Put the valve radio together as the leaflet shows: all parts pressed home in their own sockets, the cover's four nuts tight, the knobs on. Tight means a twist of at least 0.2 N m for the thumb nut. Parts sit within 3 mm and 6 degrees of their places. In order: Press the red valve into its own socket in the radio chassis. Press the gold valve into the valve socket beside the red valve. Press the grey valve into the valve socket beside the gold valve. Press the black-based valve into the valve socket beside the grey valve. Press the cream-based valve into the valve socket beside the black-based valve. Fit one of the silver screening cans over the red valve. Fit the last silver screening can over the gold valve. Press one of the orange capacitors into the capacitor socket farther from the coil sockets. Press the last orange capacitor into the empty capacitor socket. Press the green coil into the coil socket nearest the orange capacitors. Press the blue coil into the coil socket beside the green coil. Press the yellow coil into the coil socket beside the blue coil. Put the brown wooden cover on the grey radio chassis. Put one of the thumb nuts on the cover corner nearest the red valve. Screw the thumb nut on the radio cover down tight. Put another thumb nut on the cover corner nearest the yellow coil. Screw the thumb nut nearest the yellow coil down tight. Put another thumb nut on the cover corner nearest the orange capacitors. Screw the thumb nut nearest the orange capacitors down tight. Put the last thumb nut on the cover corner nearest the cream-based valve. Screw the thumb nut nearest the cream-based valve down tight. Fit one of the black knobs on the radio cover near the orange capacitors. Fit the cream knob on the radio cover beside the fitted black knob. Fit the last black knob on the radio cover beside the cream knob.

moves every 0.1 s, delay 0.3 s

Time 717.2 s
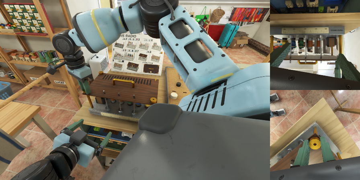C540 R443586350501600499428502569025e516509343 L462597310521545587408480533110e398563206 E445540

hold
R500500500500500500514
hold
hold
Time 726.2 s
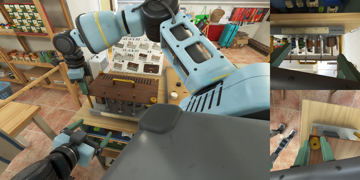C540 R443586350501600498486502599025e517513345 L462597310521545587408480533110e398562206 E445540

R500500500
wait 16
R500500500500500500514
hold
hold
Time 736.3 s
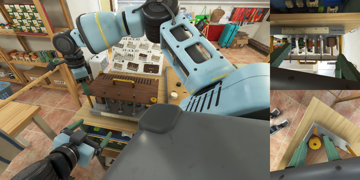C540 R443585350501600498443502582039e517514345 L462597310521545587408480533110e398562206 E445540

R500501500500469500500
R500500500500469501500
R500500500499469501500
R500500500499469500500
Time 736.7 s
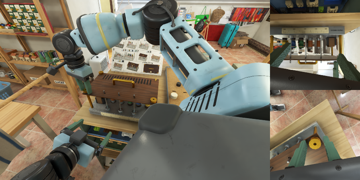C540 R443585350502600498412502548039e517516346 L462597310521545587408480533110e398562206 E445540

R500500500500469500500
R500500499500469500500
R501500500500469500500
R500500500500469500500
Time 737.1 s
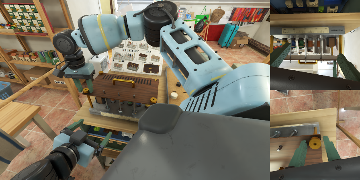C540 R443586350502600498400502503039e518518347 L462597310521545587408480533110e398562206 E445540

R500500500500469500500
R500500500500469500500
R500500500500476500500
R500500500500488500500
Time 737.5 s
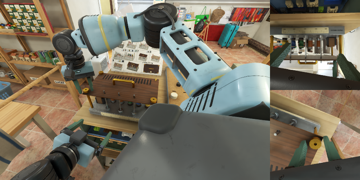C540 R443585350502600499409502458039e518519348 L462597310521545587408480533110e398562206 E445540

hold
hold
hold
hold
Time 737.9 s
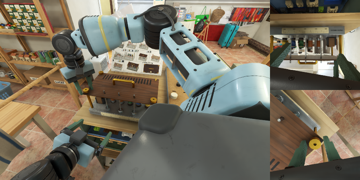C540 R443585350502600500428502430039e518519348 L462597310521545587408480533110e398562206 E445540

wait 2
R499500500500500500497
hold
R500500500500500500497
hold
R500500500500500500497
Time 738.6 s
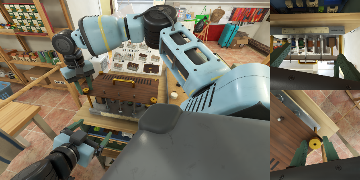C540 R443586350502600500428502430036e518520348 L462597310521545587408480533110e398562206 E445540

hold
R500500500500500500497
hold
R500500500500500500497
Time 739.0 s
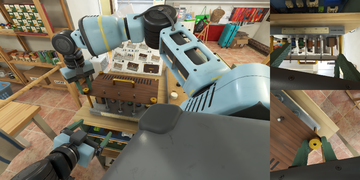C540 R443585350502600500428502430030e518520348 L462597310521545587408480533110e398562206 E445540

hold
R500500500500500500497
hold
R500500500500500500497
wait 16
R500500500500508500500
R500500500500523500500
R500500500500534500500
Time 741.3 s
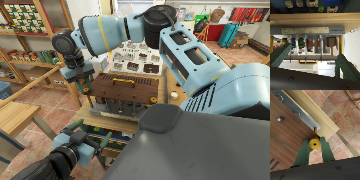C540 R443586350502600500428502430025e518519348 L462597310521545587408480533110e398562206 E445540

R500500500500537500500
R500500500500538500500
R500500500500538500500
R500500500500537500500
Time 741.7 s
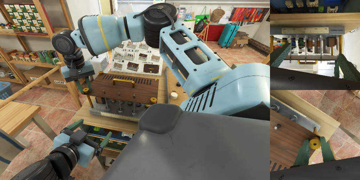C540 R443586350502600500411502454025e518518347 L462597310521545587408480533110e398562206 E445540

R500500500500537499500
R500500500501537499500
R500500500501538500500
R500500500500538500500
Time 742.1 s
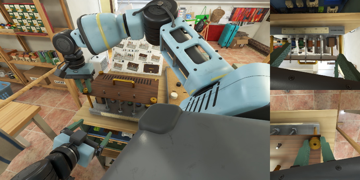C540 R443586350502600498400502508025e518516346 L462597310521545587408480533110e398562206 E445540

R500500500500537500500
R500500501501537499500
R500500501500538499497
R500500501500538500500
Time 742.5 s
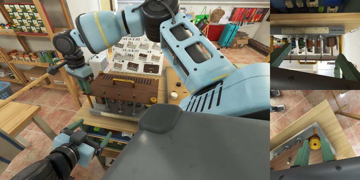C540 R443586349501600498420502560025e517513345 L462597310521545587408480533110e398562206 E445540

R500500500500529500500
R500500500500514500500
hold
hold
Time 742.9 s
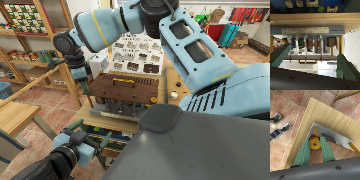C540 R443586350500600498463502593025e516510343 L462597310521545587408480533110e398562206 E445540

R500500500500500500497
hold
hold
R500500500500500500515
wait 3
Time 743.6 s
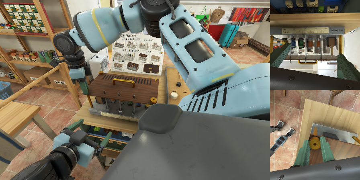C540 R443586350500600498475502597025e516509342 L462597310521545587408480533110e398562206 E445540

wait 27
R500500500500508500500e502505503
R501500501500515500500
R501500502499513500500
R500499501
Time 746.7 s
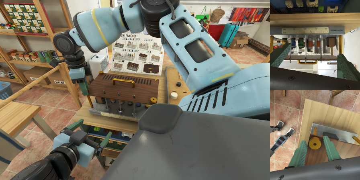C540 R443586350500600498475502597040e516509342 L462597310521545587408480533110e398562206 E445540

hold
hold
hold
R500500500500500500497
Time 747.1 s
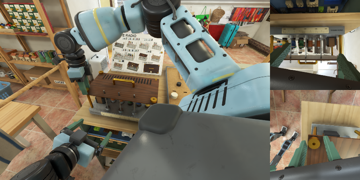C540 R443582349499600497489503599040e518507343 L463593309520545587407480532110e401559205 E445540

hold
R500500500500500500497
hold
R500500500500500500497
hold
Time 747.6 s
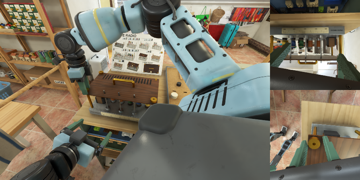C540 R443583349500600497489503599037e518507343 L463593309520545587407480532110e401560205 E445540

R500500500500500500497
hold
R500500500500500500497
hold
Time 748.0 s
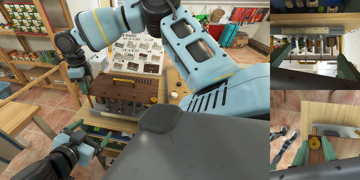C540 R443583349500600497489503599031e518507343 L463593309520545587407480532110e401560205 E445540

R500500501501500500497
hold
R500500501500500500497
hold
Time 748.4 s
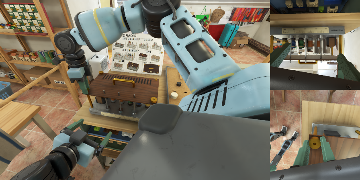C540 R443583349500600497489503599026e518507344 L463593309520545587407480532110e401560205 E445540

hold
R500500501500500500497
hold
R500500500
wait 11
R500500501
R501500501500501500500
hold
hold
hold
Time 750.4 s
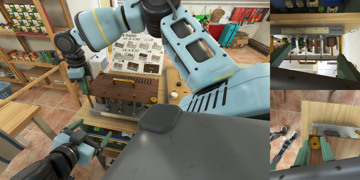C540 R443583349500600497489503599025e518507343 L463593309520545587407480532110e401560205 E445540

hold
hold
hold
hold
R500500500
hold
hold
hold
hold
R500500500500500500514
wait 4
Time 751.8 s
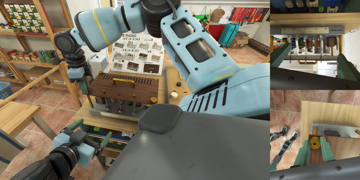C540 R443583349500600497489503599026e518507343 L463593309520545587407480532110e401560205 E445540

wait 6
R500500501
hold
R501500502
hold
hold
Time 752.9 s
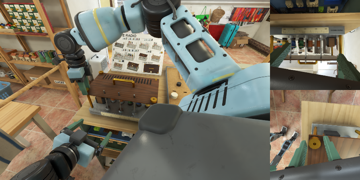C540 R443583349500600497489503599039e518507343 L463593309520545587407480532110e401560205 E445540

hold
hold
R500500499500493500500
R499500499500483500500
R499500499500476500500
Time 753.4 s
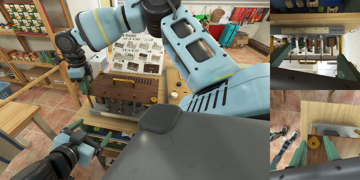C540 R443583349500600497489503599039e518507344 L463593309520545587407480532110e401560205 E445540

R500500499500473500500
R500500499500473500500
R500500499500474500500
R500500500500474500500
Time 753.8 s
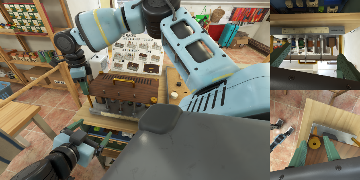C540 R443582349500600497464503593039e518508344 L463593309520545587407480532110e401560205 E445540

R500500500500473500500
R500500500500473500500
R500500500500473500500
R501500500500474500500
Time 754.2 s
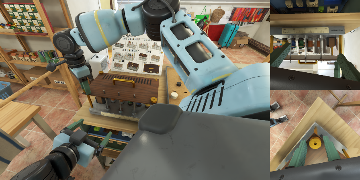C540 R443582349501600498430503572039e518509345 L463593309520545587407480532110e401560205 E445540

R500500500499474500500
R500500499499473500500
R500501500500473500500
R500500500500473501500
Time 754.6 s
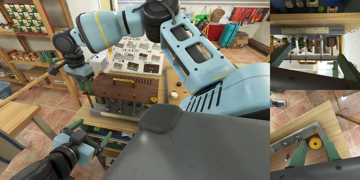C540 R444582349502600498408502539039e518511346 L463593309520545587407480532110e401560205 E445540

R500500500500480500500
R500500499500490500500
R499500499
hold
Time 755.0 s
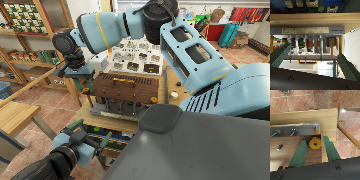C540 R444582349502600498400502501039e518513346 L463593309520545587407480532110e401560205 E445540

hold
R500500501
hold
hold
hold
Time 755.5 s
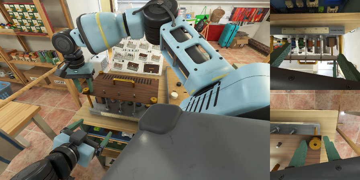C540 R443582348502600499400502496039e518513346 L463593309520545587407480532110e401560205 E445540

R500500500500500500497
hold
R500500500500500500497
R500500500500500500497
R500500500500500500497
R500500500500500500497
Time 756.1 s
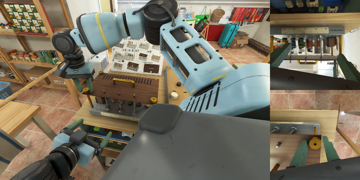C540 R443582349502600499400502496036e518513346 L463593309520545587407480532110e401560205 E445540

R500500500500500500497
R500500500500500500497
R500500500500500500497
R500500500500500500497
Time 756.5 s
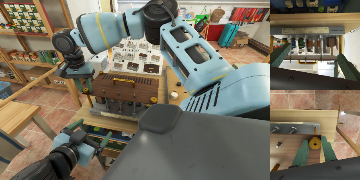C540 R443582349502600499400502496030e518513346 L463593309520545587407480532110e401560205 E445540

hold
R500500500500500500497
hold
R500500500500500500497
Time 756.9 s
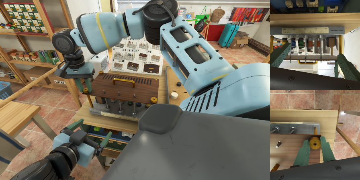C540 R449583348502600499400502497025e524514345 L468595308521545587408480533110e405561204 E445540

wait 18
R500500500500509500500
R500500500500525500500
R500500500500537500500
R500500500500541499500
R500500499500541499497
R500500500500541499500
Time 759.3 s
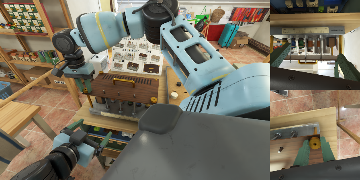C540 R443582349502600498402502520025e518512346 L463593309520545587407480532110e401560205 E445540

R500500500500535499500
R501500500500524499500
R500500500500516500500
R500500500500514500500
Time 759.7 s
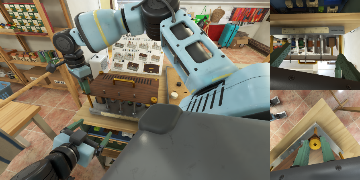C540 R449584348501600497431503572026e523510343 L468595309521545587408480533110e405561204 E445540

R500500500500514500500
R500500500500514499500
R500500500500513499500
R500500500500514500500
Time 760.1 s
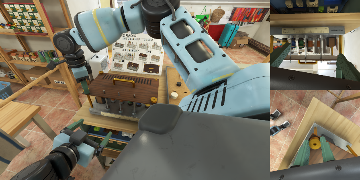C540 R443583349500600497450502587025e517507344 L463593309520545587407480532110e401560205 E445540

R500500500500514500500
R500500500500511500500
hold
hold
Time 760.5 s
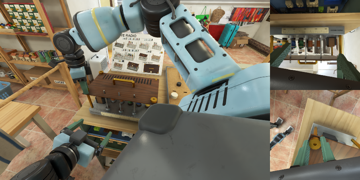C540 R449584348500600497469503595026e522507342 L468595309521545587408480533110e405561204 E445540

hold
R500500500500500500514
hold
hold
hold
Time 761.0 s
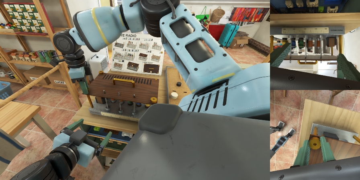C540 R443583349500600497475503597025e517506343 L463593309520545587407480532110e401560205 E445540

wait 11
R500500500501500500500e501504503
hold
Re501505503
R500500500501500499500
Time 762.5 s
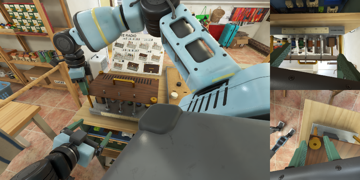C540 R443583349500600497475503597039e517506343 L463593309520545587407480532110e401560205 E445540

R500500500
R500500500
hold
hold
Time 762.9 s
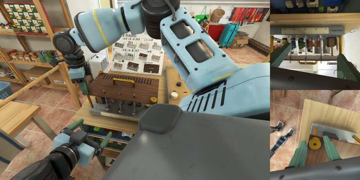C540 R443583349501600499475501597039e517508344 L463594309520545587407480532110e401560205 E445540

hold
R500500500500493500500
R500500500500481500500
R500500500500472500500
